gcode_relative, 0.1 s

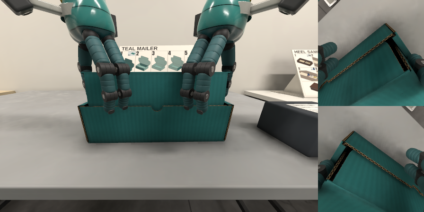R 382 -98 105, 2 -1 -100, -66 75 -2, 97, tips 0 -60 145, 12 54 147, -12 55 147. L 383 107 105, 1 1 -100, 65 76 2, 95, tips 0 59 145, 12 -53 147, -12 -53 147. Base. Head 0 19. Camera 189 0 151, 95 0 -33, 0 -100 0

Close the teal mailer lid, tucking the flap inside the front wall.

T1 G91 G1 X-2.8 Y-7.2 Z2.2 A-0.1 B0.0 C1.5 S94.2
T1 M100 (thumb) 0.0 1.3 -0.8
T2 G91 G1 X-2.3 Y6.5 Z1.3 A-0.2 B-0.1 C-0.6 S91.8
